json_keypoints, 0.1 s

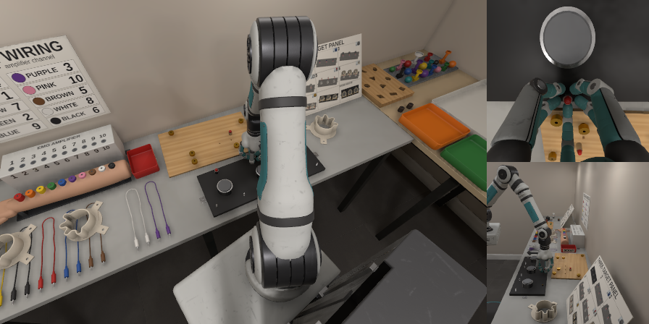R 462 -258 31, 0 0 -100, 91 41 0, 24, tips 0 -21 146, 19 -7 145, 12 16 146, -12 16 146, -19 -6 146. Base. Head -37 54. Camera 1 141 816, 47 -36 -81, -60 -80 0
{"arm": {"points": [461.8, -257.6, 150.7, 441.4, -267.0, 30.8, 481.8, -248.7, 30.7], "thumb": [0.0, -20.6, 145.9], "index": [18.7, -6.6, 145.4], "middle": [11.7, 15.9, 146.0], "ring": [-12.1, 16.2, 145.9], "little": [-19.3, -6.2, 145.8]}, "base": [0.0, 0.0, 0.000], "head": [-0.643, 0.935]}

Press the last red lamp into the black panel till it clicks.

{"arm": {"points": [461.7, -257.7, 150.8, 441.1, -267.2, 30.8, 482.1, -248.6, 30.7], "thumb": [0.0, -20.1, 146.7], "index": [20.3, -7.1, 145.6], "middle": [12.3, 17.0, 146.1], "ring": [-11.7, 16.7, 146.9], "little": [-19.3, -6.2, 146.5]}, "base": [0.0, -0.2, 0.000], "head": [-0.640, 0.933]}
